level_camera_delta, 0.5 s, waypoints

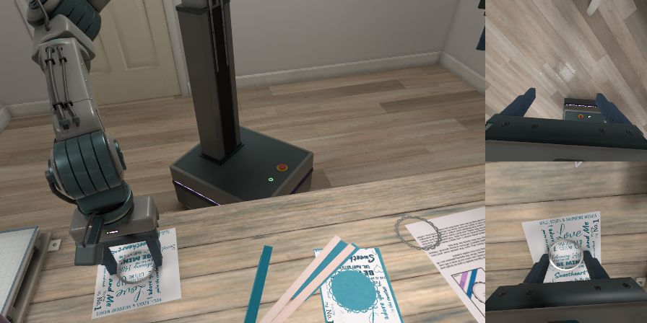R -204 468 316, 0 100 0, -99 0 -16, 62. L 658 393 951, 0 100 0, -60 0 -80, 110. Camera 1248, -4 64 76, 100 6 0

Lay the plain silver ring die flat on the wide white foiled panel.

R500506500500500500498 L500500500500500500500
